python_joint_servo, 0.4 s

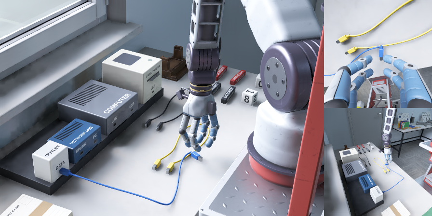R joints 42 56 119 10 14 57, 517 -265 802, -9 14 -99, -33 -94 -10, 24, tips 18 -20 146, 18 20 147, -18 20 147, -18 -20 147. Torso joints 537. Base. Camera 20 898 1661, 40 -76 -51, -88 -48 2
arm.servo_j([0.730, 0.981, 2.069, 0.175, 0.251, 0.996])
arm.gripper.move(0.024)
arm.move_thumb(0.018, -0.020, 0.146)
arm.move_index(0.018, 0.020, 0.147)
arm.move_middle(-0.018, 0.020, 0.147)
arm.move_ring(-0.018, -0.020, 0.147)
torso.move(0.537)
base.move(0.000, 0.000, 0.000)

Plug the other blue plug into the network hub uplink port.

arm.servo_j([0.696, 0.955, 2.092, 0.033, 0.122, 1.275])
arm.move_index(0.018, 0.020, 0.146)
arm.move_ring(-0.018, -0.019, 0.147)
